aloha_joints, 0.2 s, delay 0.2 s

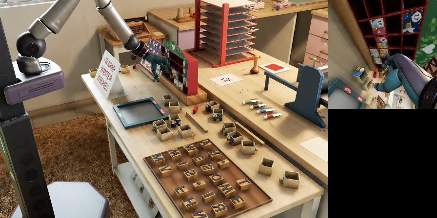R joints 17 50 8 99 71 -40 -97, 581 -238 125, -17 -64 -75, 97 -25 -1, 36, tips 15 12 125, 15 82 125, 7 44 74, -10 40 66, -21 39 60. Torso joints 755. Base. Camera -401 -1379 788, 57 67 -49, 75 -66 -3
[0.297, 0.868, 0.133, 1.724, 1.243, -0.704, -1.698, 0.38, 0.015, 0.012, 0.125, 0.015, 0.082, 0.125, 0.007, 0.044, 0.074, -0.010, 0.040, 0.066, -0.021, 0.039, 0.060, 0.755, 0.000, 0.000, 0.000]

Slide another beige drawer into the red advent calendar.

[0.304, 0.983, 0.138, 1.633, 1.347, -0.785, -1.657, 0.38, 0.015, 0.012, 0.125, 0.015, 0.082, 0.125, 0.007, 0.043, 0.074, -0.010, 0.040, 0.066, -0.021, 0.039, 0.060, 0.755, 0.000, 0.000, 0.000]
